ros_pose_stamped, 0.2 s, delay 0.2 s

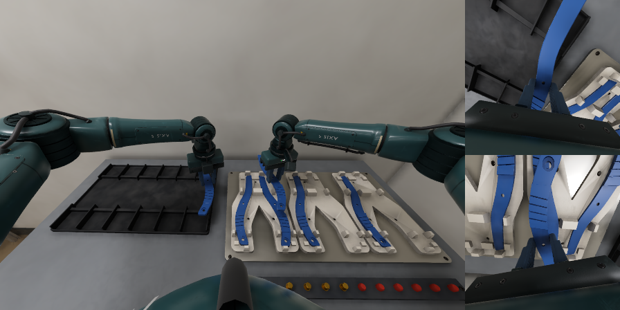R 513 -147 942, 0 0 -100, -30 95 0, 29. L 498 94 942, 0 2 -100, 31 -95 -2, 29. Base. Camera 115 1 1363, 79 1 -62, 1 -100 0
right_pose: {position: {x: 0.5135, y: -0.1473, z: 0.9422}, orientation: {x: -0.154, y: 0.988, z: 0.000, w: 0.001}}
right_gripper: {position: 0.0291}
left_pose: {position: {x: 0.4976, y: 0.0937, z: 0.9416}, orientation: {x: -0.988, y: -0.156, z: 0.001, w: 0.010}}
left_gripper: {position: 0.0291}
base: {forward: 0.0000, left: 0.0000, turn_left: 0.000}

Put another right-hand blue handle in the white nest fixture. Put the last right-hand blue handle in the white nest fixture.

right_pose: {position: {x: 0.5208, y: -0.2209, z: 0.9421}, orientation: {x: -0.154, y: 0.988, z: 0.000, w: 0.001}}
right_gripper: {position: 0.0121}
left_pose: {position: {x: 0.4992, y: -0.0052, z: 0.9419}, orientation: {x: -0.988, y: -0.156, z: 0.000, w: 0.008}}
left_gripper: {position: 0.0120}
